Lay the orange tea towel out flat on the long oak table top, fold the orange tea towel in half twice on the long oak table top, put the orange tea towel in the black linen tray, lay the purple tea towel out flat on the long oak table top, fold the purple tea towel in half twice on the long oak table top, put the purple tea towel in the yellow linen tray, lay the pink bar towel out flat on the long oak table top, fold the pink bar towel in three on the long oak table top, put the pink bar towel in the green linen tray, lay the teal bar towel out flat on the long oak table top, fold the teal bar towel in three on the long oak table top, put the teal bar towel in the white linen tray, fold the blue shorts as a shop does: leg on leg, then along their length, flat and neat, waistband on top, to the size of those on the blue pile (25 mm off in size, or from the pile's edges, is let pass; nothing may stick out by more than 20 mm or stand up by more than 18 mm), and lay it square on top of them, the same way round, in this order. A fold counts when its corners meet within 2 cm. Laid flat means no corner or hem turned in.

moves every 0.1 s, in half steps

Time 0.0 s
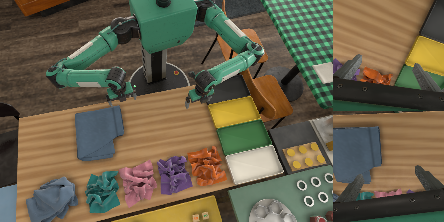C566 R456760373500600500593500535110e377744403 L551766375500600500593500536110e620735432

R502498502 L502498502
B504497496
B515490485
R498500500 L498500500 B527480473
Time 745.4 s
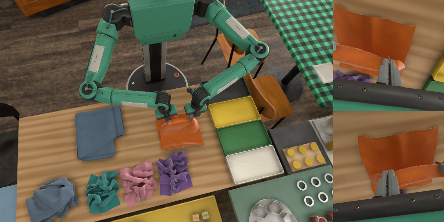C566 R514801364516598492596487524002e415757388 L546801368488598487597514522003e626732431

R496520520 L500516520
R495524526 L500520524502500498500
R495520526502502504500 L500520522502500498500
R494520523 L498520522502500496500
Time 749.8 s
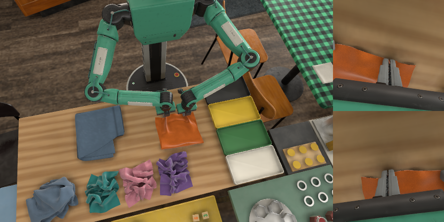C566 R510824382500600500597500523002e418767392 L540824384500600500597500523002e618743427

R502506502
R502506502
R502508502
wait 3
R492508501500500500540
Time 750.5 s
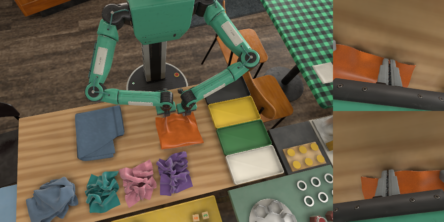C566 R510824382500600500597500523002e418767391 L540824384500600500597500523002e618743427

R482508498500500500540
R476506496502500500538
R474506495e479506510
R472506495
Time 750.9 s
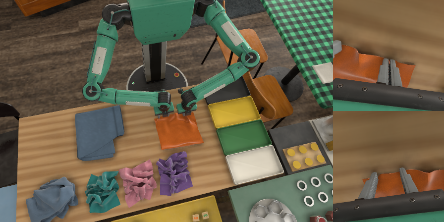C566 R507824381500600500597500523047e415767392 L540824384500600500597500523002e618743427

R472506495
R482506498
hold
hold
hold
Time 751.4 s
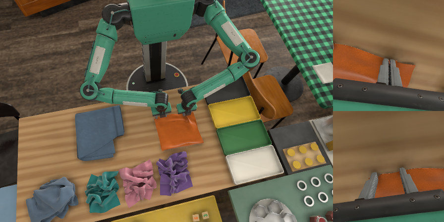C566 R504824380500600500597500523047e412766393 L540824384500600500597500523002e618743427

L510506505500500498540
L519504508500500498540
L523504508500500500527
L523504508
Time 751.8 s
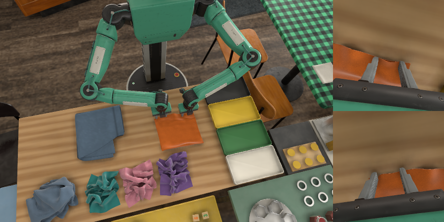C566 R504824380500600500597500523047e412766393 L544824384500600500597500523044e620743429

L515504508
hold
hold
R496498502 L502496504
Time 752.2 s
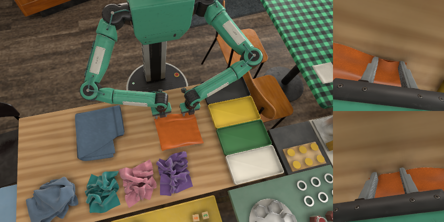C566 R504824380500600500597500523047e412766393 L545824385500600500597500523044e622743430

R496488502 L502488504
R498482502 L500482502
R498478502 L500480504
R498476502 L500480504
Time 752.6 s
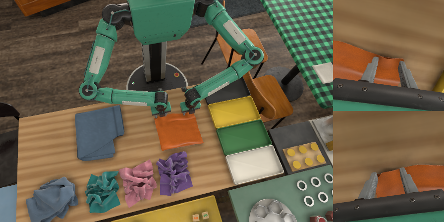C566 R503821380500600500597500523048e411765393 L546821385500600500597500523044e623741430

R498476500 L500478502
R499466490 L503466492
R500454478 L506454484
R501448472 L506446478
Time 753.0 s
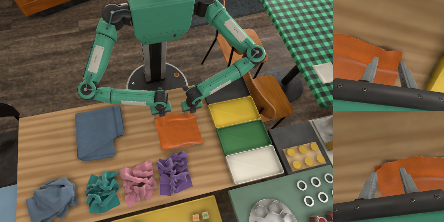C566 R503813377500600500597500523048e411761391 L546813382500600500597500523044e623737430

R503450474 L506448480e499468494
R503448474 L506448478
R503454474 L506452482
R502470484 L505468490
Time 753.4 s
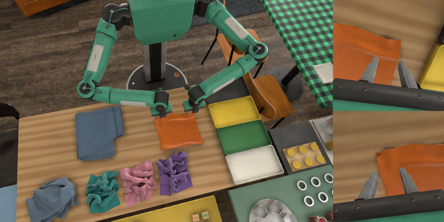C566 R503803371500600500597500523048e412756389 L548803378500600500597500523044e623731429

R500488496
hold
hold
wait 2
R500500504
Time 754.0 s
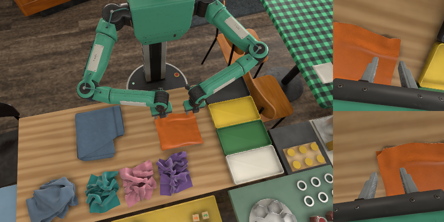C566 R503802371500600500597500523048e413755388 L548802378500600500597500523044e624730429

hold
hold
hold
R498498502500500500540 L500498502500500500540
L500498502500500500540
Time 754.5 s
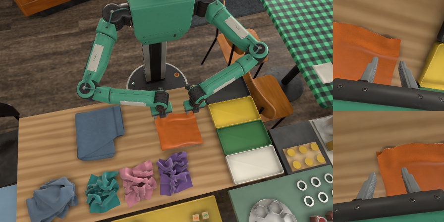C566 R503803371500600500597500523064e412755388 L548802378500600500597500523056e624730429

R500498502 L500498502500500500540
L500498502500500500521
hold
hold
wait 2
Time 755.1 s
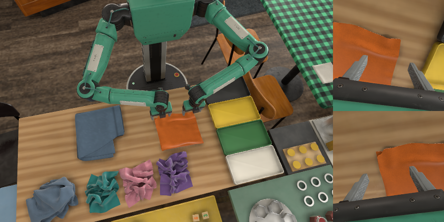C566 R503803371500600500597500523088e412755388 L548802378500600500597500523088e624730429

R499498494 L502498504500486500500
R499498486502500500500 L504498504500470500500
R498496482 L505498507498466500500
R498496480502500502500 L505498507498466500500
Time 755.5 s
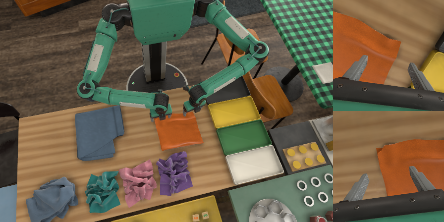C566 R503802367500600502597500523088e413755388 L549802379500600500591500542088e624731430

R496496480502500502500 L503496506500464500500
R498496482504500500500 L503496506500464500500
R496498480 L503496506500466500500
R496498480502500500500 L505498509500466500500
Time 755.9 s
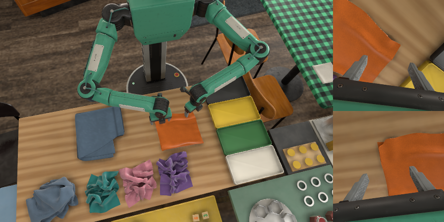C566 R502802363499600504597500523088e414754387 L549802380500600500577500564088e625731431

R496498480502500500500 L503498508500466500500
R498496480502500500500 L503498508500466500500
R498496480502500502500 L503496506500466500500
R498496480502500502500 L503498506500464500500
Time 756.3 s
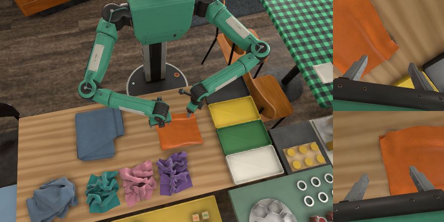C566 R502802358498600506597501523088e415753387 L550801381500600500557500582088e627732432

R498496482502500500500 L503498506500466500500
R496498480502500500500 L503498508500466500500
R496498480502500500500 L503496508498466500500
R498498480504500500500 L503496506498464500500
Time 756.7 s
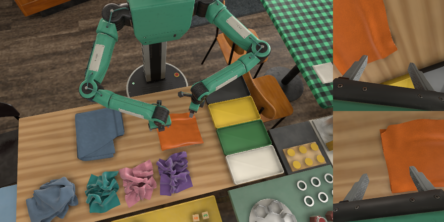C566 R501802353498600508597500523088e417752386 L551801382500600500534500594088e628732433

R506496480 L497498506500464502500e500498500
R516496483504500500500 L489498505500464504500
R519498486 L484498502498464504500
R519500486504500502500 L484500502498462504500
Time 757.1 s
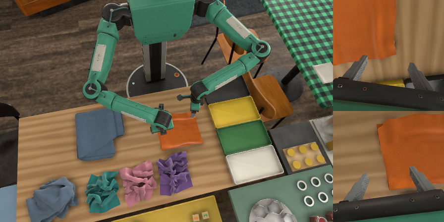C566 R504802349497599511597500523088e421751385 L549801382498600499507501600088e628732433

R520498484 L484498502497462506500
R520498484502500500500 L486498503495462506500
R518498484504500500500 L486500503496462504500
R516498483 L486500503498464504500
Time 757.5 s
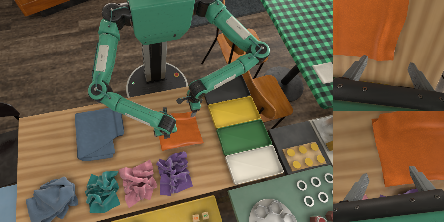C566 R508802345497599514597500523088e428750383 L546802382496600495478503598088e627734433

R518498484504500500500 L486498503497464506500
R516498483 L486498503497462506500
R518496484504500502500 L486498503498462504500
R518496484 L486498501498464504500
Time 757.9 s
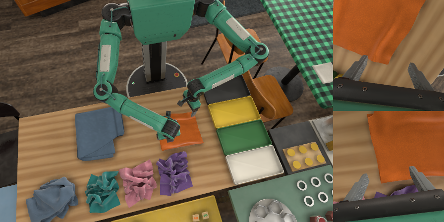C566 R512801341495598517597500523088e435749382 L543801382494600492452504588088e627736433

R520498484504500500500 L486500501497464506500
R518500484 L486500503497462506500
R518498484502500500500 L484498502498462504500
R519496486502500500500 L484496500496462504500
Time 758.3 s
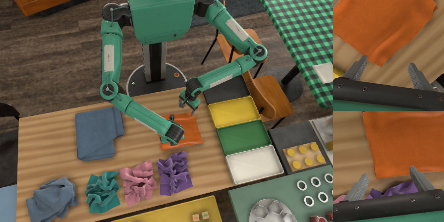C566 R516801337495598520597500523088e443747382 L540802382493599489429503571088e626738432

R519498492502500500500 L482498496496464504500
R520500500502500500500 L483500492496464504500e483504486
R520502502 L481502492496464502500
R522502502502500500500 L479500492496464502500
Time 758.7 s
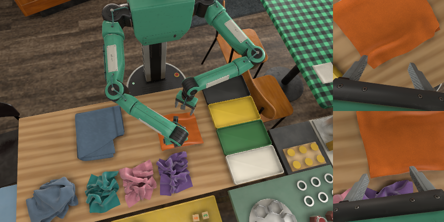C566 R521802336495598521597500523088e449747382 L536802381495599484413503549088e623739430

R522500502 L479500492496464502500
R522500502502500502500 L481500492494464501500
R520500502 L478500494494464501500
R522502502502500500500 L481500492496464502500
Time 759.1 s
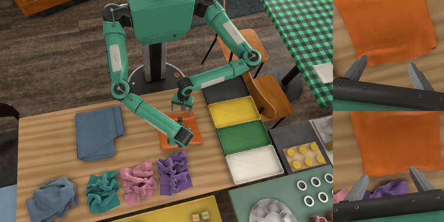C566 R526803336494597523597501523088e456746383 L532802379498598479403503523088e618741427

R522502502 L481500492496464502500
R522500504 L481502492496464502500
R522500502502500500500 L481502490496464502500
R520500500 L481502490494464503500
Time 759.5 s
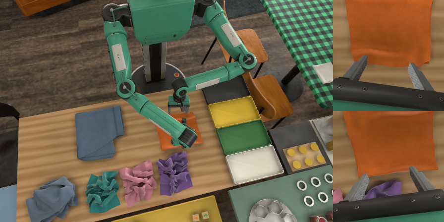C566 R531803336494597525597500523088e463746384 L528803376503597477400502496088e613744424

R522500500 L483502492494464501500
R520500502500500500500 L485502492496468502500
R512500503 L488498495498480502500
hold
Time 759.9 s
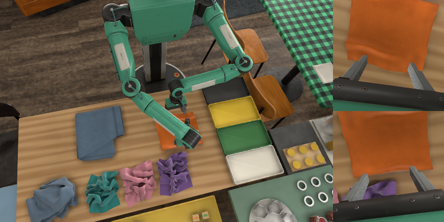C566 R534804336494597525597500523088e469745385 L525803375506597475403500477088e608746422

hold
R500498504
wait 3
R498496504
hold
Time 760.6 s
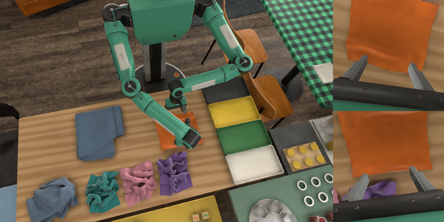C566 R534804336494597525597500523088e469745385 L525803375506597475403500477088e608746422

hold
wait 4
R499524508 L498528502
R499552512 L496558502
R497568514 L496570502500498500500
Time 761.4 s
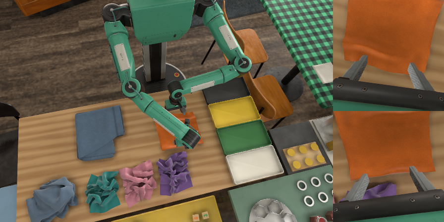C566 R534809337494597525597500523088e469748386 L525810375506597475403500477088e608750423

R497560510500498500500 L498560500
R497536508 L500536502
hold
R498498504
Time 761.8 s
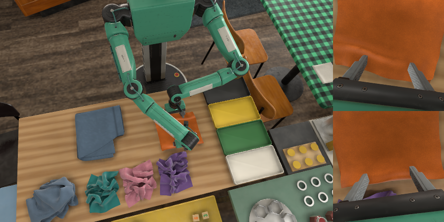C566 R534818338494597525597500524088e470752387 L525818374506597475403500476088e607754423

hold
hold
hold
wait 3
R498504502 L500506502
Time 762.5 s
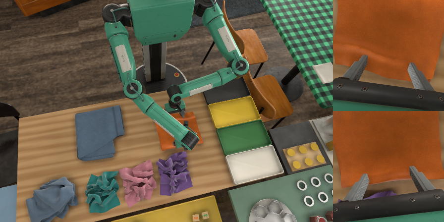C566 R534818338494597525597500524088e470752387 L525818374506597475403500476088e607754424

R496512500 L500512502e498500502
R498516502 L502516502
R500514502 L502516502
R500516504 L500516502
